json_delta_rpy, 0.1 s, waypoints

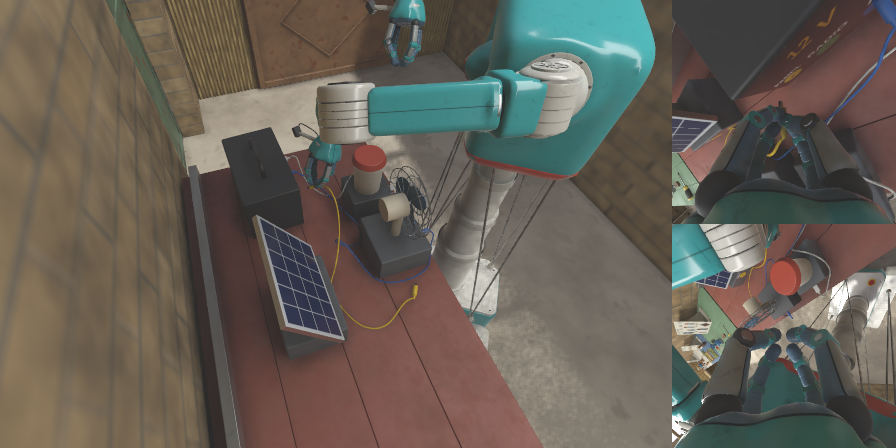R 312 49 388, -5 54 -84, -77 -56 -31, 13, tips 0 -14 123, 13 0 123, 0 13 123, -14 0 123. L 465 248 131, 23 40 -89, 71 -70 -13, 0, tips 0 0 121, 7 0 124, 0 -13 122, -11 0 122. Base. Camera 189 866 848, 20 -56 -80, -95 -32 -1

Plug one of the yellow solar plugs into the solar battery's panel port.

{"right": {"position": {"x": -0.8, "y": 0.8, "z": 0.7}, "rotation": {"roll": -0.5, "pitch": 0.0, "yaw": -0.8}, "thumb": {"thumb_x": 0.0, "thumb_y": 0.8, "thumb_z": 0.2}, "index": {"index_x": -0.4, "index_y": 0.0, "index_z": -0.4}, "middle": {"middle_x": 0.0, "middle_y": -0.2, "middle_z": -0.2}, "ring": {"ring_x": 0.1, "ring_y": 0.0, "ring_z": -0.8}}, "left": {"position": {"x": 9.9, "y": -14.4, "z": -27.6}, "rotation": {"roll": 3.1, "pitch": -11.3, "yaw": 12.5}, "thumb": {"thumb_x": 0.0, "thumb_y": -22.5, "thumb_z": -20.5}, "index": {"index_x": -39.0, "index_y": 0.0, "index_z": -39.5}, "middle": {"middle_x": 0.0, "middle_y": 34.5, "middle_z": -30.0}, "ring": {"ring_x": 33.5, "ring_y": 0.0, "ring_z": -30.5}}, "base": {"forward": -0.3, "left": 0.0, "turn_left": 0.0}}
